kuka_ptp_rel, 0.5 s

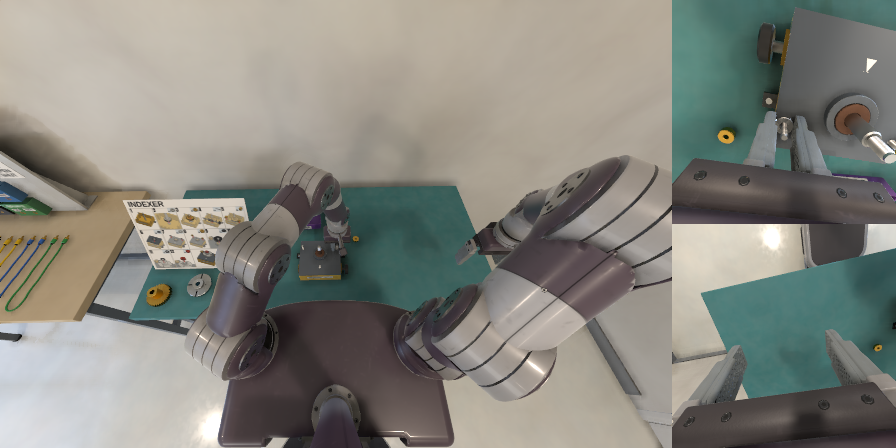R joints 45 -9 39 109 0 41 -45, 266 -393 305, 0 0 -100, 0 100 0, 94. L joints -28 50 27 83 0 20 29, 422 -6 73, 0 0 -100, -2 100 0, 21. Torso joints 870. Base. Head 0 57. Camera 12 -2 873, 54 0 -84, 0 -100 0

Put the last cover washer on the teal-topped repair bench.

L: PTP_REL {A1 -0.12, A2 -1.45, A3 -0.20, A4 0.89, A5 -0.03, A6 0.75, A7 0.15}
L: GRIP(15.8)
